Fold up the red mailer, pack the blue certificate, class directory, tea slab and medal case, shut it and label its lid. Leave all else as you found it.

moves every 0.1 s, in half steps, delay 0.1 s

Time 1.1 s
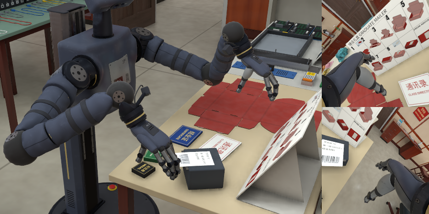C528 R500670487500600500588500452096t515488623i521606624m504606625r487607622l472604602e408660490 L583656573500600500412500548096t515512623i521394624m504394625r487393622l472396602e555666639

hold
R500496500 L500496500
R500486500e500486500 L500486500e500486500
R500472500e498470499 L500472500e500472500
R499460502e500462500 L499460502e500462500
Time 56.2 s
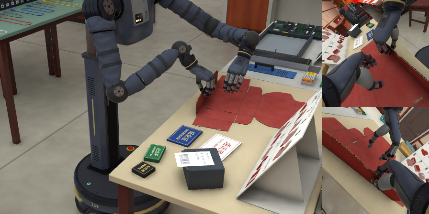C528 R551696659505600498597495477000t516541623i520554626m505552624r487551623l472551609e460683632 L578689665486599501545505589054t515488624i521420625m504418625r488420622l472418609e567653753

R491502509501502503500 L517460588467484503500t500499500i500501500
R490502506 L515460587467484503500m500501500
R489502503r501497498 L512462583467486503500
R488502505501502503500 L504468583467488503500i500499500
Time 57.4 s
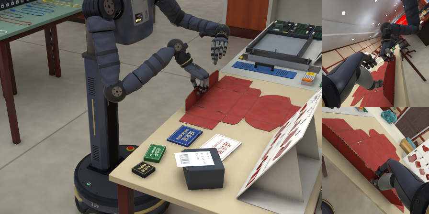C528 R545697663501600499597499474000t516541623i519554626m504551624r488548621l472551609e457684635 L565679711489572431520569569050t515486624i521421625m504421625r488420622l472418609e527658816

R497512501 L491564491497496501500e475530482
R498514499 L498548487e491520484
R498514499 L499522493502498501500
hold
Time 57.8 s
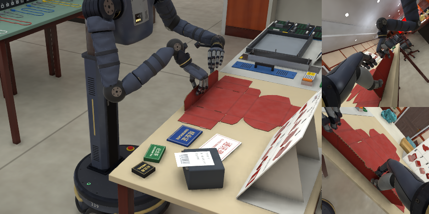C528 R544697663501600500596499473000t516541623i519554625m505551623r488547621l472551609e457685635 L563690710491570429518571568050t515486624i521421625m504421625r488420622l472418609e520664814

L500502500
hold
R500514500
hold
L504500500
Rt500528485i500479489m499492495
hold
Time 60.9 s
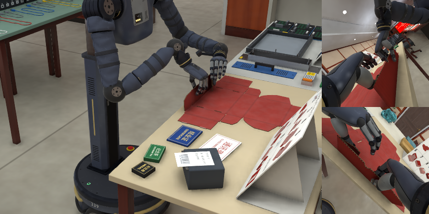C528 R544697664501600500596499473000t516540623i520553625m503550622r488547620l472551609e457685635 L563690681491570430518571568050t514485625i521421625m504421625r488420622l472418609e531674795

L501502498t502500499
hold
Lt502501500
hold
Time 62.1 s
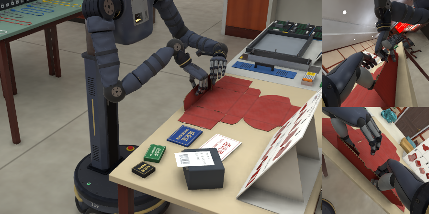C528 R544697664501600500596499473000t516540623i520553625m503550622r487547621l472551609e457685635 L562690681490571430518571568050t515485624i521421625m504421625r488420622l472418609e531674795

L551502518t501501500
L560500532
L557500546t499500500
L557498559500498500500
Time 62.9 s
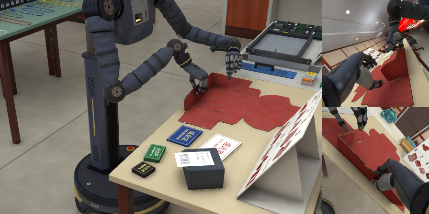C528 R544697664501600500596499473000t515540623i520553625m503550622r487547621l472551609e457685635 L585689697494570429517571568051t515486624i521421625m504421625r488420622l472418609e536670797

L581482513499486493500
L547490509500490496500
hold
hold
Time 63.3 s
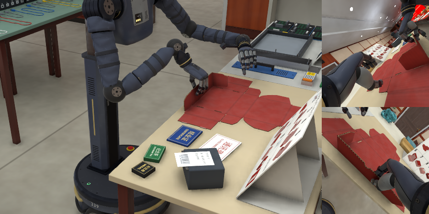C528 R544697663501600500596499473000t515540623i520553625m504550622r487547621l472551609e457685635 L601686700504570428513571569050t515486624i521421625m504421625r488420622l472418609e541668795

L501500498
R500510500502498501500 L510504494
R498502499509500496500 L542516481497500501500
R496492498514500491500 L570528469
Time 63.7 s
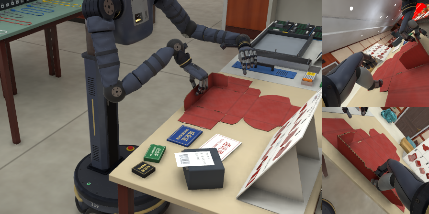C528 R544697664501600501596499473000t515540623i520553625m504550622r487547621l472551609e456685635 L603686699504570428513571569050t515486624i521421625m504421625r488420622l472418609e544668791

R497482496517500489500 L570536467
R497474496517500489500 L552540473500500500500
R496474498515500488500 L523542483
R496476500515500488500 L502538488
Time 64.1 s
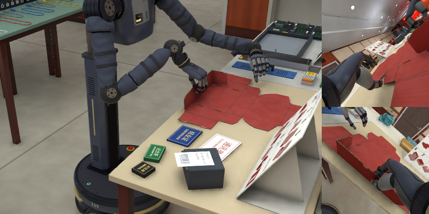C528 R544694663508599511596495473000t515540623i520553625m504550622r487547621l472551609e452685634 L615693693503569427513572568050t515486624i521421625m504421625r488420622l472418609e551668779

L490524481
R500496500504500497500 L484508474500500500500
L483502468e495504497
R500502500500500500500 L484500471
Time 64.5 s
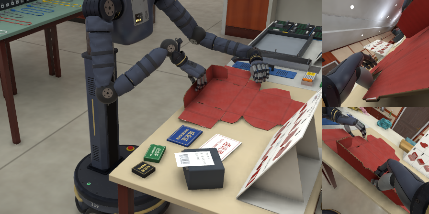C528 R544691664513597518596492472000t515540623i520553625m504550622r487547621l472551609e449685634 L614698689503568427513572568050t515486624i521421625m504421625r488420622l472418609e550670774

R502510501493500505500 L489498483
R502520501486500509500 L495496493501500498500
R504524502485498510500 L497494496
R504524502485498512500 L497494496
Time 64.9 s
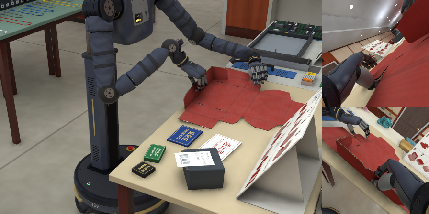C528 R544693663509599511596494473000t515540623i520553625m504550622r487548621l472551609e452685634 L612698685504569428513571569050t515486624i521421625m504421625r488420622l472418609e550670774

R504524502485500512500 L497496496502500501500
R504522502485500510500 L498492495
R500516500491500509500 L495476488503500499500t501499500
L491464482
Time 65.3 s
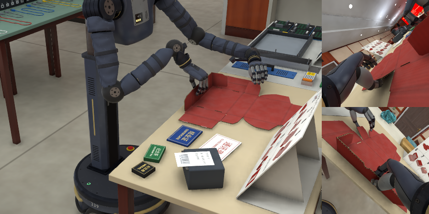C528 R545697664502600502596498473000t515540623i520553625m504550622r487548621l472551609e456685635 L611697684504569428513571569051t515486624i521421625m504421625r488420622l472418609e550670775

L489464474503500499500
L486468467504500500500
L483474464504500500500
L481482463503500499500t500497499
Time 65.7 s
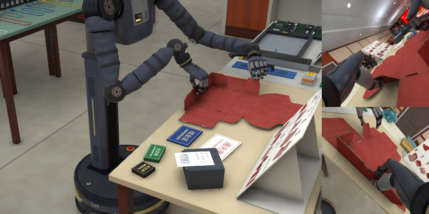C528 R544697664501600500596500473000t515540623i520553625m504550622r487548621l472551609e457685636 L608689678504572430514569571052t515487625i521421625m504421625r488420622l472418609e551669776

L479492459503500499500
L479498457503500499500t500497500
L479506459503500499500e503500486
L479514459504500500500
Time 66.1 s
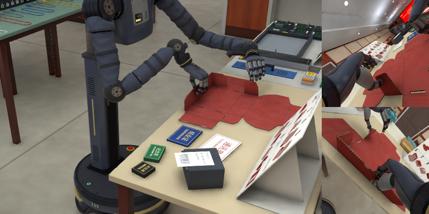C528 R544697664501600500596500473000t515540623i520553625m504550622r487548621l472551609e457685636 L603687669505573432514567573050t515486624i521421625m504421625r488420622l472418609e551669773

L483522464
L485526469503500499500
Rt496527486 L486530475503500499500
L491526482
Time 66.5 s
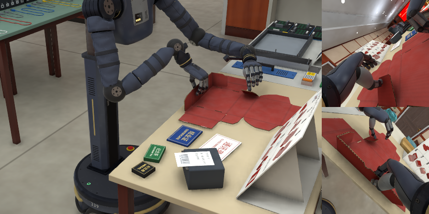C528 R544697664501600500596500473000t515540623i520553625m504550622r487548621l472551609e457685636 L599692662505575434515565575049t515485624i521421625m504421625r488420622l472418609e550671769

L497516489
L500506496
Lt501500500
Lt500501500
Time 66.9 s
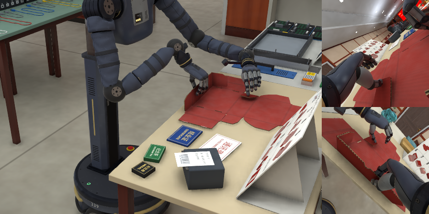C528 R544697664501600500596500473000t515540623i520553625m504550622r487548621l472551609e457685636 L598695660505575434515565575049t515484624i521421625m504421625r488420622l472418609e550671767

hold
hold
Lt500502500
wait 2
L503498504
L512480520
L524464540497500501500
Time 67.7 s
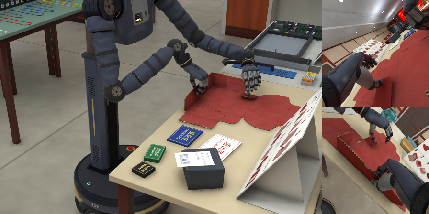C528 R544697664501600500596500473000t515540623i520553625m504550622r487548621l472551609e457685636 L599693662505575434515565575050t515485624i521421625m504421625r488420622l472418609e550671769

L533468558495500502500
L535480571495500502500
L533488583497504501500
L524492592497508501500e503482549
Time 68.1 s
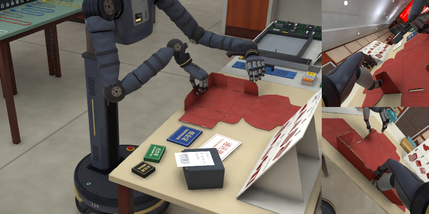C528 R544697664501600500596500473000t515540623i520553625m504550622r487548621l472551609e457685636 L606687677504573432515567573050t515486624i521421625m504421625r488420622l472418609e551668777

L508492597499512502500
L494492589500514500500
L493496553500510500500
hold
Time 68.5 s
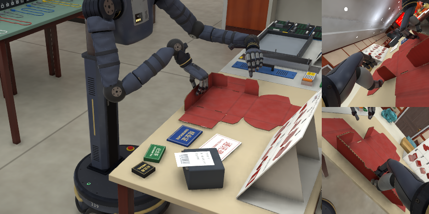C528 R544697664501600500596500473000t515540623i520553625m504550622r487548621l472551609e457685636 L606685694499572431521568571051t515486624i521421625m504421625r488420622l472418609e550666786

hold
hold
hold
L501502507
Rt496527487i499481491r501498499 L495498543502508501500
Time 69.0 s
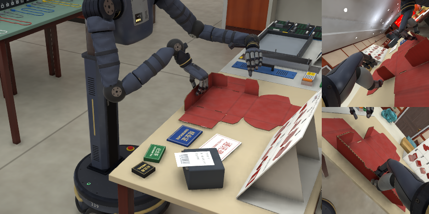C528 R544697664501600500596500473000t515540623i520553625m504550622r487548621l472551609e457685636 L606685695498572431521568570051t515486624i521421625m504421625r488420622l472418609e550665787

L489492580502514501500
L487490597501516498500
Ri498483492r500497498 L485492592501518498500
L492496557
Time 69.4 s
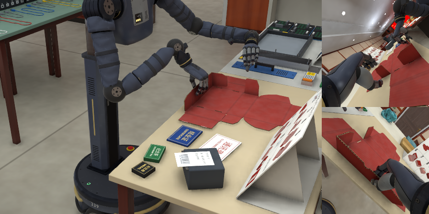C528 R544697663501600500596500473000t515540623i522553625m505550622r488547621l472551609e457685636 L604684709493573432527567569051t515486624i521421625m504421625r488420622l472418609e549662794

Ri499481491 L499498520
Ri502477488r501498499 L500500500
Ri502478489
Ri499481491
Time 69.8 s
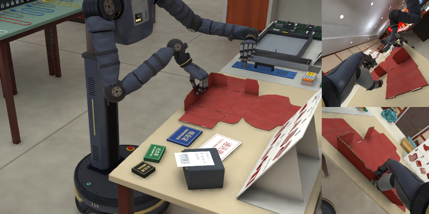C528 R544697664500600500596500473000t514540623i520553625m504550622r487547620l472551609e457685636 L603683717490573433530567568051t515486624i521421625m504421625r488420622l472418609e548660798

Ri498482492
R498508499504498497500 L494512506500502500500
R496502498510498494500t497528486i497484492 L486530518500506500500e494500508
R496494498514500491500i496485493 L479542527499508502500
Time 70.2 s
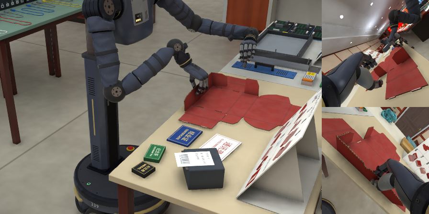C528 R544697663502600501596499473000t515539624i524553626m505550622r488547620l472551609e456685636 L602684717489573433531567568051t515486624i521421625m504421625r488420622l472418609e548660798

R496488498515500490500i497483492 L474546532499508502500
R495484497515500488500t498527487i499480491e473498486 L475544525500508500500
R495482497515500488500i496485493 L480538512
R496486498512500490500t499529486i495489495r501496498 L484528496
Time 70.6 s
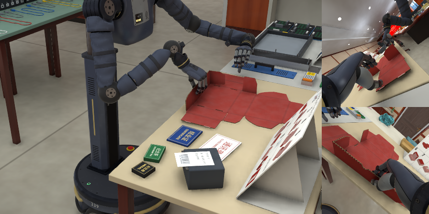C528 R544694664510599513596494473000t513539624i523552625m504551623r488549621l472551609e450685633 L596694724485573433535567565051t515486624i521421625m504421625r488420622l472418609e545662799

R500494500507500495500i497485493 L487514482499502502500
L486502475496502503500
Rt501528486i499482491 L485500472496500503500
R500504500496500503500i502479489 L489498478496500503500
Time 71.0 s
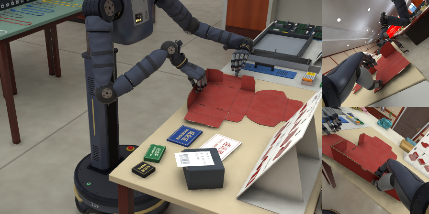C528 R544693664513598517596492473000t512539623i517552625m504551623r488549621l472551609e448685633 L593697720483572432534569564050t515486624i521421625m504421625r488420622l472418609e543665797

R500510500492500507500 L494492490495500502500
R504514502488500510500t502529486i499483491 L499488497494500503500
R504516502485500512500i498486493 L500488500494500503500
R504518502485500512500 L500488500495500502500
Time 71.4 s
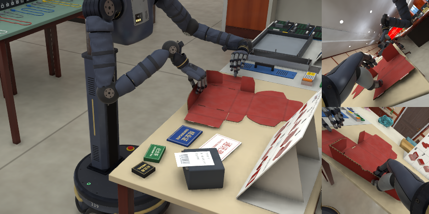C528 R544695663509599511596494473000t513538624i522551624m505550622r488549621l472551609e451685634 L592695718482569430533571562050t515486624i521421625m504421625r488420622l472418609e543665797

R504518502485500512500 L498488499495500502500
R502514501488500510500t503529486i502481490 L497480494493500505500
L495466488486500509500e499500502
Rt504530486i501482491 L492454480485500508500
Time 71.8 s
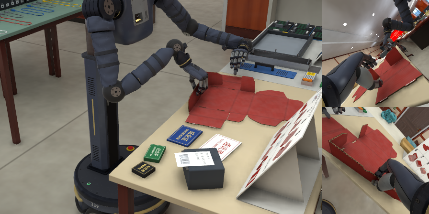C528 R544697663501600500596499473000t512538624i519551624m505550622r488549621l472551609e457685635 L591691717480564426531576557051t515486624i521421625m504421625r488420622l472418609e543666797

Ri499487494 L489452474488500505500
Ri498488495m500494497 L486456470490500506500
L485458469490500506500
Rt503530486i499485493 L484462467490500506500
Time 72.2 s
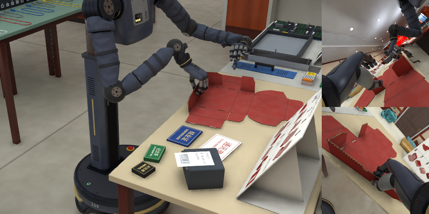C528 R544697663501600500596499473000t513538624i520551624m504550622r488549621l472551609e457685635 L589681712477557421528582551051t515486624i521421625m504421625r488420622l472418609e542666797

L481466463491500504500
Rt504530486i499486494 L480472456491500504500
Rt504531485i496493497 L479476455491500504500
L477482454493500505500e494512486
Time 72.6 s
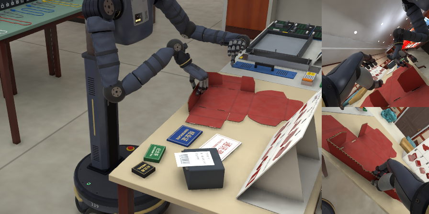C528 R544697663501600500596499473000t514538624i526551625m504550622r488548621l472551609e457685635 L584673702475550417524586545051t515486624i521421625m504421625r488420622l472418609e540670793

L476488451494500503500e494510486
Ri497487494 L477496449
L477506449
L477518454
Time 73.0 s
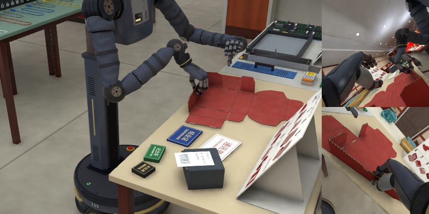C528 R544697663501600500596499474000t514539624i523552625m504551623r488549621l472551609e457684635 L578671691474547415523588542051t515486624i521421625m504421625r488420622l472418609e539673789

Rt505529486 L478526457
L482536461502498501500
L486544470505498498500
L497524492506500497500
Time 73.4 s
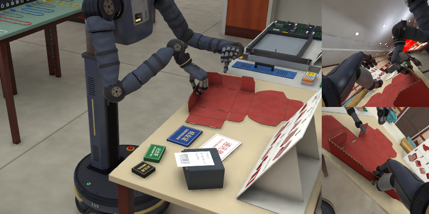C528 R544697663501600500596499473000t514539624i523552625m504551623r488549621l472551609e457684635 L574676683474547415522588542051t515486624i521421625m504421625r488420622l472418609e537676785

L514480521507500495500
Rt506530486 L527450548513500493500e529460552
L535440566519500490500
L531446562524496492500
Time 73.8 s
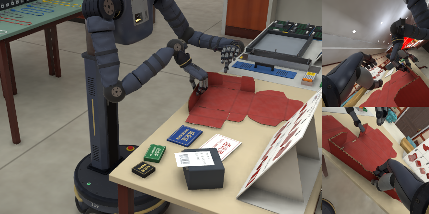C528 R544697663501600500596499473000t514539624i523552625m504551623r488549621l472551609e457685635 L576672689477555420527583550051t515486624i521421625m504421625r488420622l472418609e541669793

L516458542527486496500
L501472523528480499500
L491482509526476502500
L486488501523474503500
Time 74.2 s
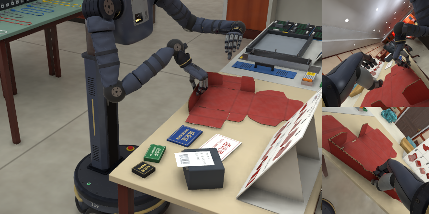C528 R544697663501600500596499473000t514539624i523552625m504551623r488549621l472551609e457685635 L579665697486570430524571566051t515486624i521421625m504421625r488420622l472418609e543660803

L485490499523472503500
Rt507530486i497486494 L485490499525472504500
L488490498525474504500
L488490498525474504500
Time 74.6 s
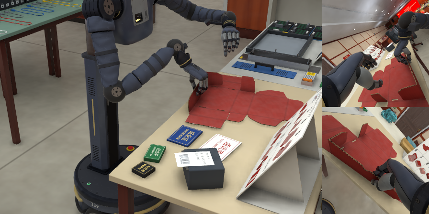C528 R544697663501600500596499473000t514539624i523552625m504551623r488549621l472551609e457685635 L576663698498583444505556583051t515486624i521421625m504421625r488420622l472418609e546643815

L486490497525474504500
L489492499519478503500
L498496499e508484502
L502500501e504490502
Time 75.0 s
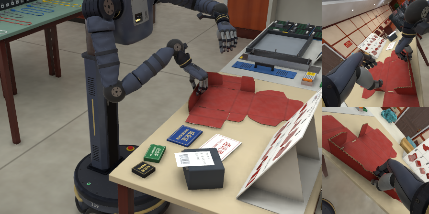C528 R544697663501600500596499474000t514539624i523552625m504551623r488549621l472551609e457685635 L574661698505590457490543590051t515486624i521421625m504421625r488420622l472418609e550636816

hold
hold
R499506502t508530486i497485493r501495497 L517506518494512499500e486500513
R499498502 L534508538486524497500e474506520
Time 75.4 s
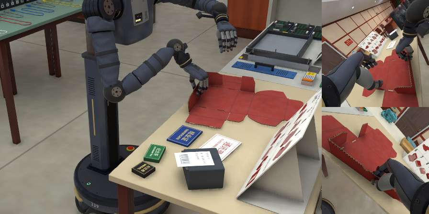C528 R544697663501600500596499474000t514539624i523552625m504551623r488549621l472551609e457685635 L573661698505591458489542590051t515486624i521421625m504421625r488420622l472418609e550635816

R501494503499502502500 L542508549482528495500e469522515
R499490502500504500500 L540506548480528494500e475538500
R497492501500508500500i498484492r500496498 L539506546480528494500
R496494500500512500500 L539508546482528495500
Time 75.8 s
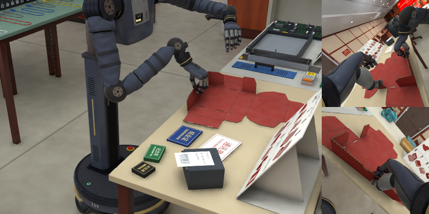C528 R544696664500600500596500473000t515539624i521552625m504551623r488549620l472551609e458685635 L581662707499585447507553585051t515486624i521421625m504421625r488420622l472418609e544639819

R497496501500514500500 L538512547484530496500
R497496501500512500500t504530485i492488495 L541516551483530493500
R496496503501510498500 L542532554485526494500
R496496500504510497500i493487494m501493496 L541550555488522496500
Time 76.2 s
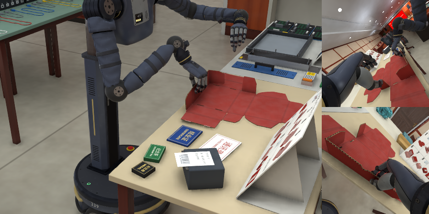C528 R543695664500600500593500463000t518540624i524553626m504551623r487549620l472551609e458685639 L591665719489576436529564571051t515486624i521421625m504421625r488420622l472418609e545651811

R496494500508506493500t503529486i497480491m501491496l500499500e490500493 L534568552494514499500e515518472
R498490499510502489500t502528486i498477489m501491496 L528578546
R496488498511500488500e479498484 L518580534
R496488500513500489500t501529486r500500501e475500487 L510576523
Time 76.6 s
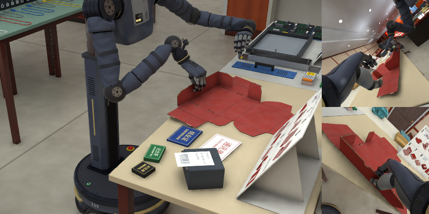C528 R543693664506600506591497460000t519541624i521554626m505549622r488546619l472550609e455685637 L598680730484573433535568565051t515486624i521421625m504421625r488420622l472418609e546655806

R496490498513500489500 L504570509
R496490498511500488500 L499560497
R498494499506500492500t499529486i498479490r500499500 L497534496
R498498499504500497500 L498510499
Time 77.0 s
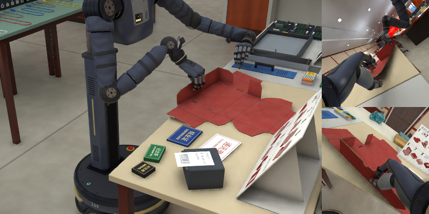C528 R543691664515598514591492459000t519540624i521553626m505549622r488546620l472550609e450686635 L598694731484573433535567565051t515486624i521421625m504421625r488420622l472418609e546659801

L500500500
hold
Rt499529485i499478489r501498499
hold
R499498502
R496496503t498529486i498479490 L497498501
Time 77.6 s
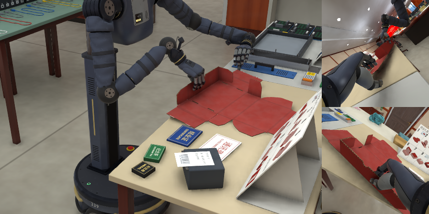C528 R543691664515598515591492459000t519540624i521553626m505549622r489545620l472550609e450686635 L599694731484573434535567566051t515486624i521421625m504421625r488420622l472418609e546659801

R496498503
hold
Rt497529485
hold
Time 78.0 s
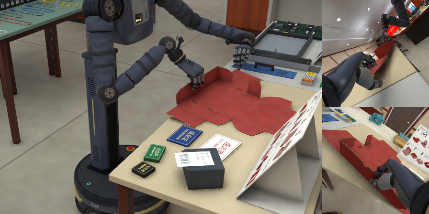C528 R542690664515598515591492459000t519540624i521553626m505549622r489545620l472550609e450686636 L598694731484573434535567566051t515486624i521421625m504421625r488420622l472418609e546659802

L501500498
R501498498501494498500 L497504494
R504498497501488498500t496529485m500493496 L492508489
R504498497500486500500 L491510486
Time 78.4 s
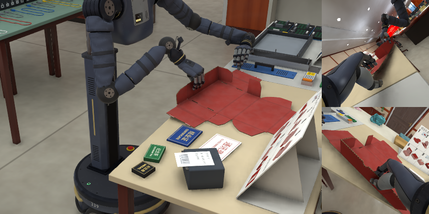C528 R542690664515598515593492463000t519540624i521553626m505549622r489544620l472550609e450685634 L598695730484573434535567566051t515486624i521421625m504421625r488420622l472418609e546659801

R504500497500486500500 L494512486
R504500497501486498500 L493512487
R502500496501488498500t495529485 L491510486
L488506480498500499500
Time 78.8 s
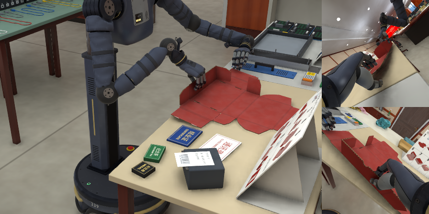C528 R543690664513598516596492472000t519540624i521553626m505549622r489544620l472550609e450684631 L596697727484573434535567566051t515486624i521421625m504421625r488420622l472418609e545661800

R501498498502496501500 L484502474497500501500
R500498500502498501500 L484500471
R500500500t494529486 L485500469497500501500
L484500471e497506496
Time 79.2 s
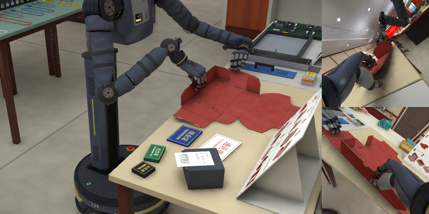C528 R543690663513598517596492474000t518540624i521553626m505549622r489544620l472550609e450684630 L593697722484572433535568565051t515486624i521421625m504421625r488420622l472418609e544663799

L484500474497500501500e497506496
L491500484e499504497
hold
hold
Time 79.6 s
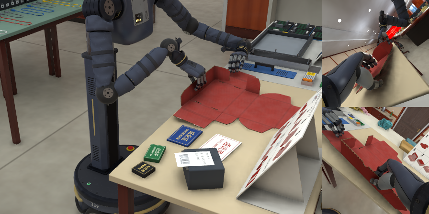C528 R543690664513598517596492474000t518540624i521553626m505549622r489544620l472550609e450684630 L591697717483571432534569564051t515486624i521421625m504421625r488420622l472418609e543664799

Rt493529485m499494497r500498499
R500500500500500500500 L500498500499500502500
R502510501494500503500 L503494499496502503500
R504520502486500509500m501495498 L505488498495504502500
R504524502485498510500 L508486497495504502500
